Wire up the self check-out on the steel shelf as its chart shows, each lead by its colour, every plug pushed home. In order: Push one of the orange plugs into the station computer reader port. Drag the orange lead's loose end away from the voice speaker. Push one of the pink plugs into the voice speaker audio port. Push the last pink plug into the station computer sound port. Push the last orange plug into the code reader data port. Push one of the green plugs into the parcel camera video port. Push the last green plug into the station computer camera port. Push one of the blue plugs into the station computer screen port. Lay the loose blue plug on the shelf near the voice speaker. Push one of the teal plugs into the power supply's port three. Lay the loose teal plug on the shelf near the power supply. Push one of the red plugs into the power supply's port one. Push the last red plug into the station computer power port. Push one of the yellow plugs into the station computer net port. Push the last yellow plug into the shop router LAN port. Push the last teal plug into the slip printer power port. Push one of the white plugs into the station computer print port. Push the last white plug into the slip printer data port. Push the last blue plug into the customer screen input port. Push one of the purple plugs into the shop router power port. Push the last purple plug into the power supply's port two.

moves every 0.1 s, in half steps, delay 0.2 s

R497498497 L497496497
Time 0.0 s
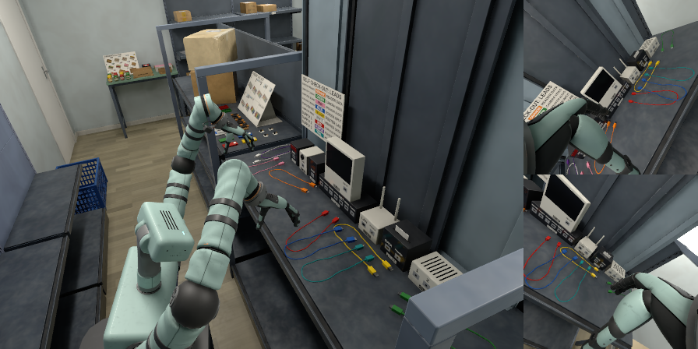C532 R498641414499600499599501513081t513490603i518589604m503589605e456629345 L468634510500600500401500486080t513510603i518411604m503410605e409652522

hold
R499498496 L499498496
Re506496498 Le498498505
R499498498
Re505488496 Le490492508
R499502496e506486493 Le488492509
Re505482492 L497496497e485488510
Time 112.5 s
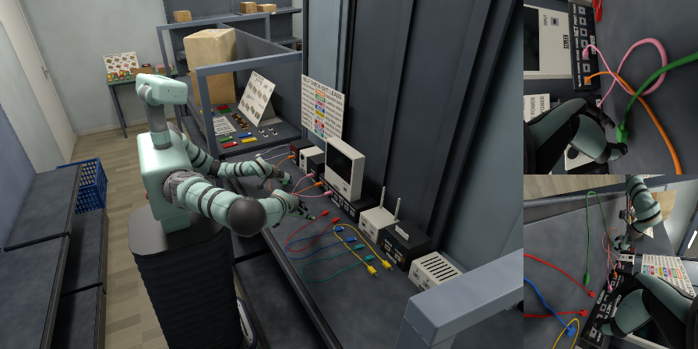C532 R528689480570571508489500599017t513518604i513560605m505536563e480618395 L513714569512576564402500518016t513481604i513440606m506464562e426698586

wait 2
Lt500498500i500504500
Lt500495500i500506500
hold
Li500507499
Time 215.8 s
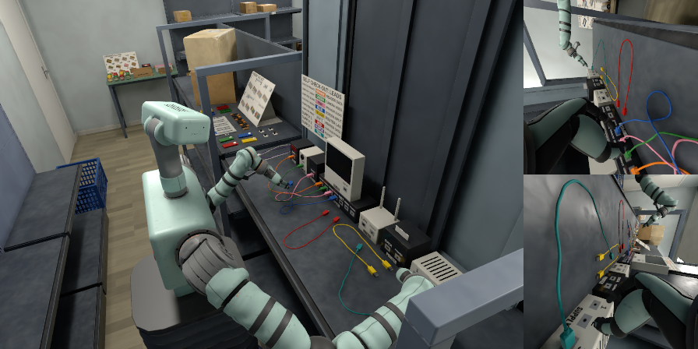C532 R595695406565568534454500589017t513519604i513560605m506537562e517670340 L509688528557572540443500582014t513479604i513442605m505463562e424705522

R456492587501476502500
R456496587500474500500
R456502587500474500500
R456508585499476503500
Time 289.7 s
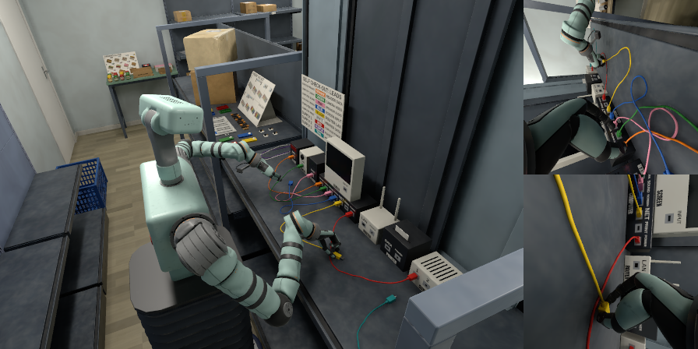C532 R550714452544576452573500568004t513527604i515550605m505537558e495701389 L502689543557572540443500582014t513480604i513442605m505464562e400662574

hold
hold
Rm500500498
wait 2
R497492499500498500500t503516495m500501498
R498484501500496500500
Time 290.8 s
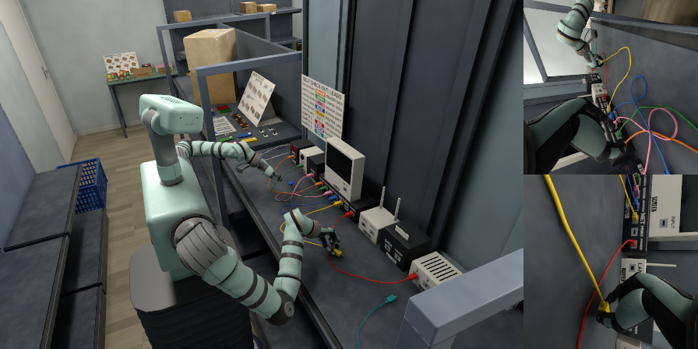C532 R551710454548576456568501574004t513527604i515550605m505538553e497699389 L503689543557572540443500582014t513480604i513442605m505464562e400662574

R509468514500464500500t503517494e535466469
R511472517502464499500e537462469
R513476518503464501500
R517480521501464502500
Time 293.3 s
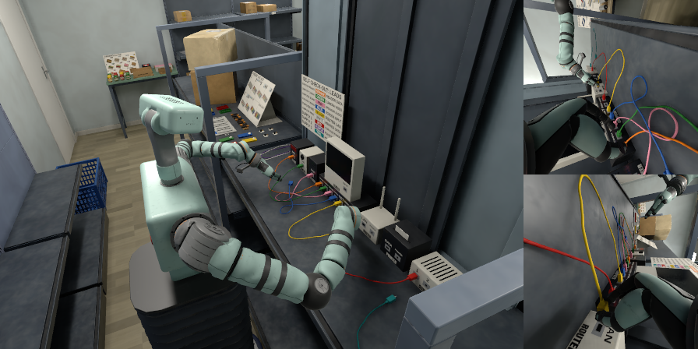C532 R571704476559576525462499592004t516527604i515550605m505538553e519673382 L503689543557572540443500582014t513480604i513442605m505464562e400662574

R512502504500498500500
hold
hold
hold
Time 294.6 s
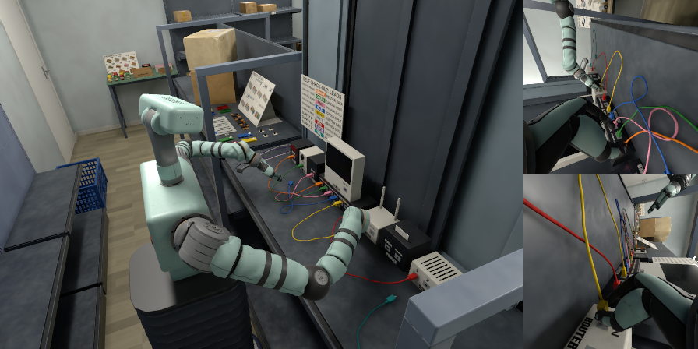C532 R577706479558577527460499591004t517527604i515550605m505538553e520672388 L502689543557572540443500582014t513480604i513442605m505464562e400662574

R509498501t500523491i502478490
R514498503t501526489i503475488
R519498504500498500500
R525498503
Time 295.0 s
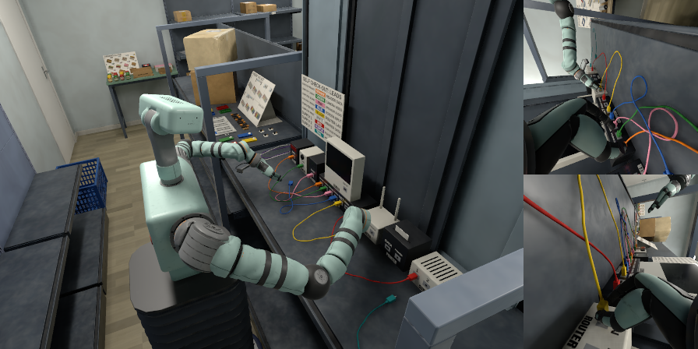C532 R577706479558577527459499591003t517528604i514550605m505538553e520672390 L502689543557572540443500582014t513480604i513442605m505464562e400662574

R525498503t498525489
R524498502501500497500i505474487
hold
R520500503
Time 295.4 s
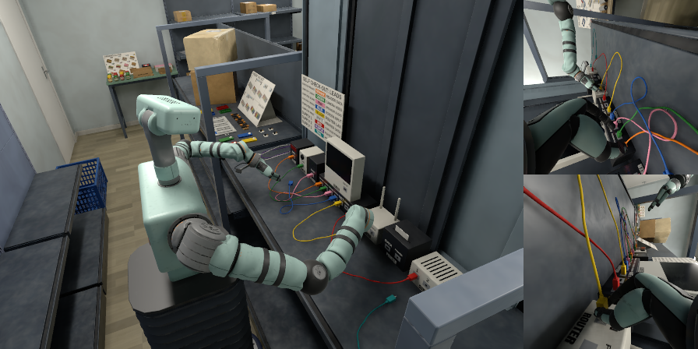C532 R579706479558577527458499591002t521529603i513551605m505538553e521671392 L501688543557571540443500582014t513480604i513442605m505464562e400662574

hold
R513498501
hold
R513500501
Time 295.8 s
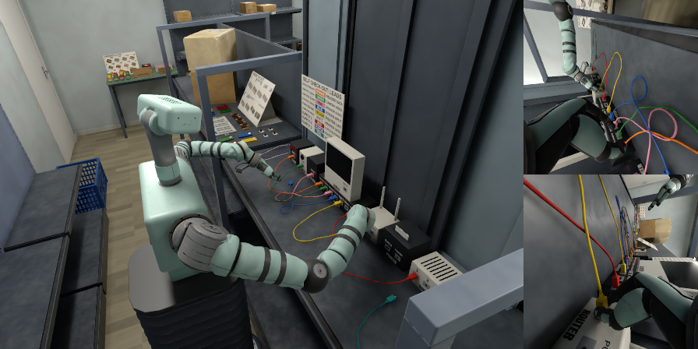C532 R580705480558577528458499591002t521529603i514551606m505538553e521670393 L502688543557571540443500582014t513480604i513442605m505464562e400662574

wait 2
R509500501t497512496i502486495
R506500500t500499500i500499500
R506500498i500501500
R504500499t500499500i500501500
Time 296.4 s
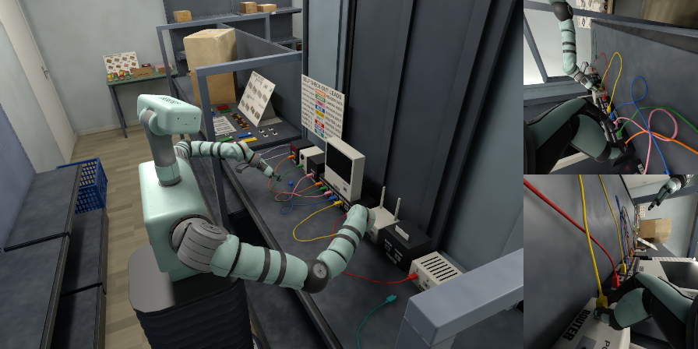C532 R580705480558576528458499591003t521529604i514551606m505538553e521671393 L502688543557571540443500582014t513480604i513442605m505464562e400662574

Rt500498500i500501500
Rt500498500i500503500
Rt496494500i499507499m500499504
Rt494494500i499507499m500499506
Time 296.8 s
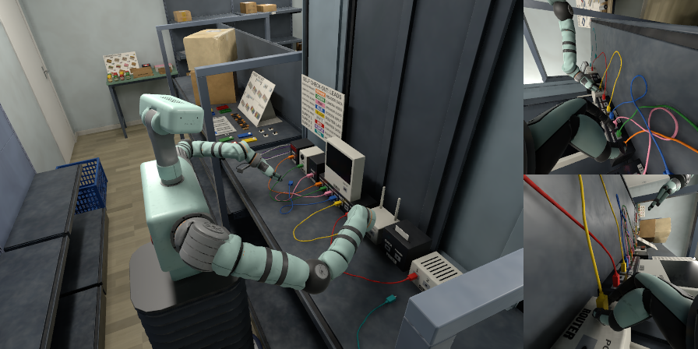C532 R581706480558576528458499591006t522526604i514553606m505538553e521671392 L503689543557572540443500582014t513480604i513442605m505464562e400662574

R495494498t493496501m500499507
R488490496i499502500m500500505
R481482490t496500500i499499500m500500504
R475476486500502500500t498500500m500500502
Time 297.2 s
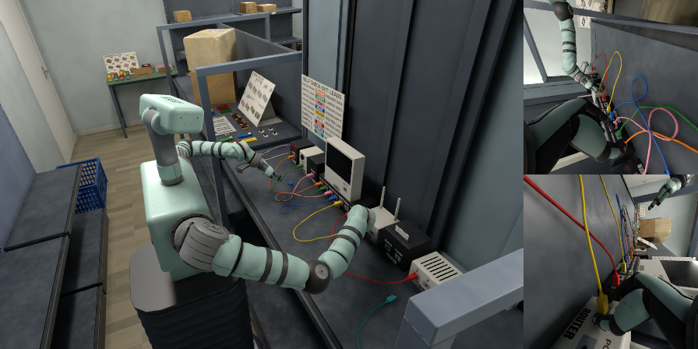C532 R580705480559576528458499591014t516521604i513560605m505536559e521671391 L503689543557572540443500582014t513480604i513442605m505464562e400662574

R466466483500506500500m500500502
R459460483498508501500
R465464488498506501500
R476472492500504500500
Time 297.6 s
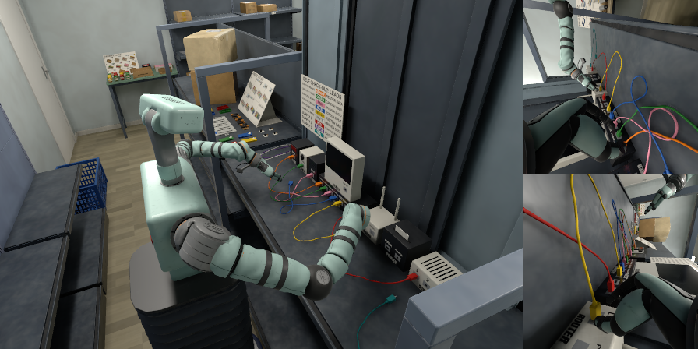C532 R573699477560576525462500592014t513521604i512559605m505536562e521669384 L502689543557572540443500582014t513480604i513442605m505464562e400661574

R487484494
hold
hold
R506504504501504497500
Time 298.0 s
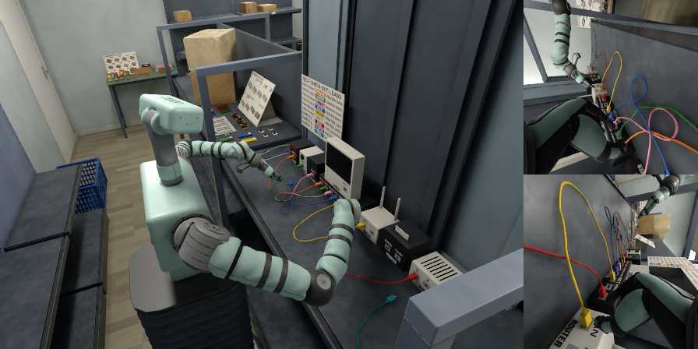C532 R570695476560576523464500593014t513520605i512559605m505536562e521668381 L503689543557572540443500582014t513480604i513442605m505464562e400662574

R514512508502508493500
R519522512503510490500
R523528515503510490500
R519528510502506495500
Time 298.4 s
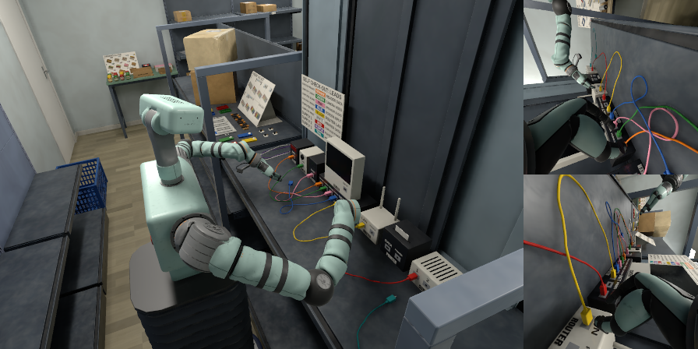C532 R572698477564574521467501595014t513520605i512559605m505536562e520670384 L503689543557572540443500582014t513480604i513442605m505464562e400662574

R512526504501504497500
R506520500
R502512499
R499504498
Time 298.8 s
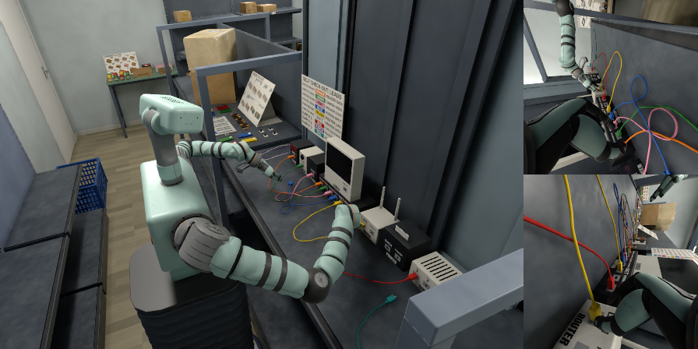C532 R577704480567572519472500596014t513520605i512559605m505536562e519673387 L503689543557572540443500582014t513480604i513442605m505464562e400662574

R499500496
hold
Rt499505500i500496500
hold
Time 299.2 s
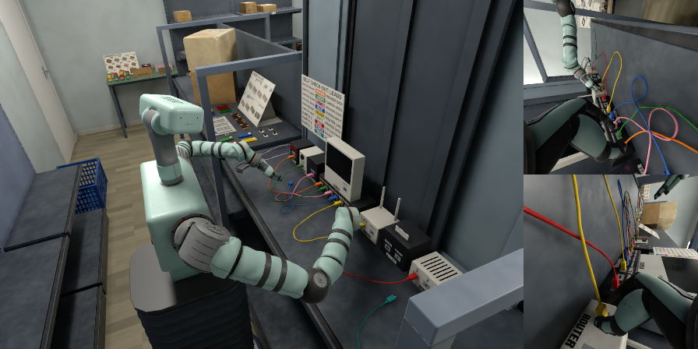C532 R577706480567572519472500596014t513520605i512559605m505536562e519674387 L502689543557572540443500582014t513480604i513442605m505464562e400661574

hold
Rt500499500i500496500
Rt500499500i500496501
hold
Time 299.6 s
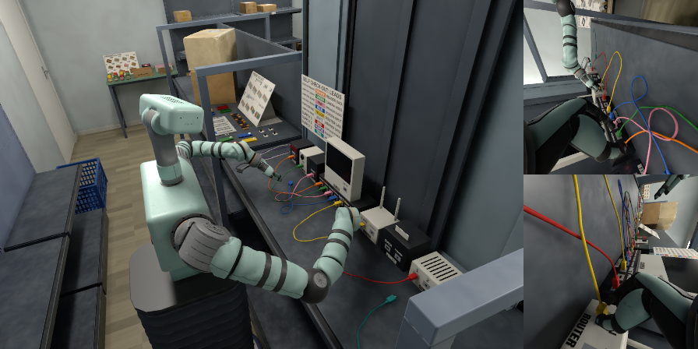C532 R577706479567572519472500596009t513524605i513555605m505536562e519674387 L503689543557572540443500582014t513480604i513442605m505464562e400662574

Ri501495500
Ri501493500
Ri501493500
Rt500503499i500497499
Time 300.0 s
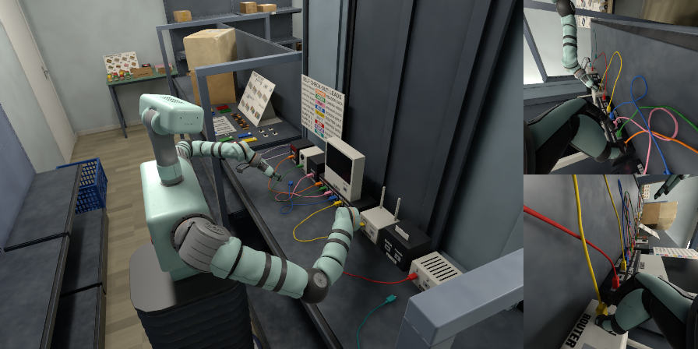C532 R577706480567572519472500596008t512522605i513549606m505536562e519674387 L503689543557572540443500582014t513480604i513442605m505464562e400662574

Rt501515496i502487494m500500499
Rt503526490i505477487m500500497
Rt504533485i507470480
Ri506471482m500500497
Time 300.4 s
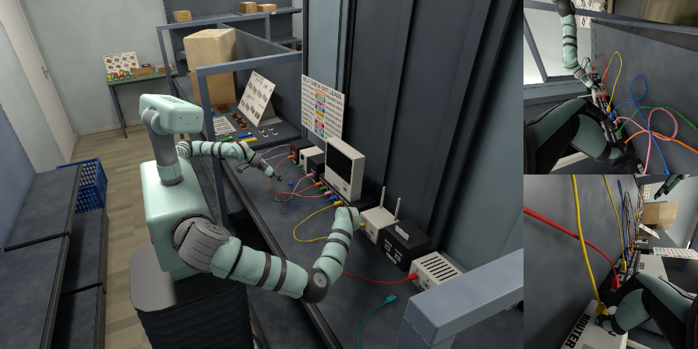C532 R577706480567572519472500596005t512524604i513547606m505536561e519674387 L502689543557572540443500582014t513480604i513442605m505464562e400662574

Rm500500497
hold
Rm500500497
hold
hold
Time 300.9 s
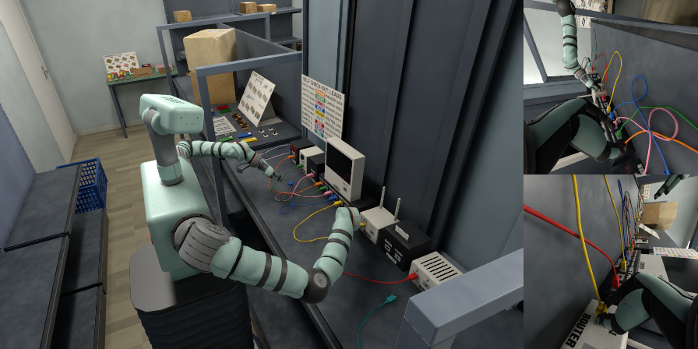C532 R577706480567572519472500596004t513525604i514547605m505537557e519674387 L503689543557572540443500582014t513480604i513442605m505464562e400661574

Rm500500498
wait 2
R498498494500494500500m500501498
R499498492500490500500
R501500491500488500500
R504500494500488500500
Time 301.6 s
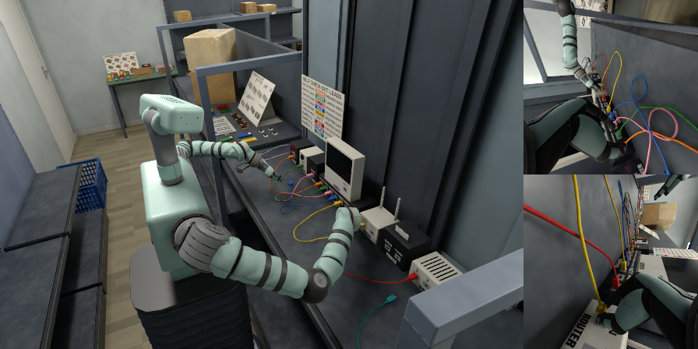C532 R577706479566572521469500595004t512525604i514547605m505537554e519673386 L503689543557572540443500582014t513480604i513442605m505464562e400661574

R510500498
R518500502
R520500501
R522502500
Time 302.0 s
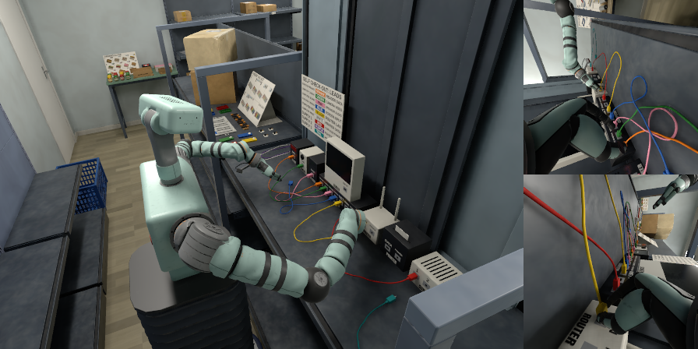C532 R577706479565572526463500593004t514526604i514548605m505538553e520672388 L502688543557572540443500582014t513480604i513442605m505464562e400662574

R523502500
R523504500
hold
R522504500
